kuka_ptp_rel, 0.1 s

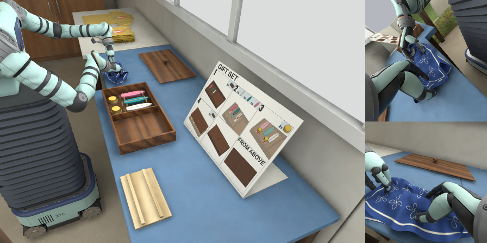R joints 44 13 -51 96 31 -78 110, 481 103 13, 2 58 -82, 99 -10 -5, 26, tips 12 13 105, 13 66 106, 5 37 62. L joints 39 50 -28 89 116 -90 -35, 488 230 12, 0 0 -100, -6 100 0, 16, tips 13 -19 104, 13 -59 105, 6 -36 61. Torso joints 226. Base. Camera 295 -1203 677, 33 71 -62, 91 -41 2

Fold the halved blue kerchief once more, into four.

R: GRIP(25.9)
L: PTP_REL {A1 0.08, A2 -0.11, A3 -0.12, A4 0.19, A5 -0.18, A6 0.10, A7 0.28}
L: GRIP(1.9)
L: SET_thumb({thumb_x 0.1, thumb_y -2.1, thumb_z -0.3})
L: SET_index({index_x -0.1, index_y 1.4, index_z -0.4})
L: SET_middle({middle_x 0.0, middle_y 0.0, middle_z -1.4})
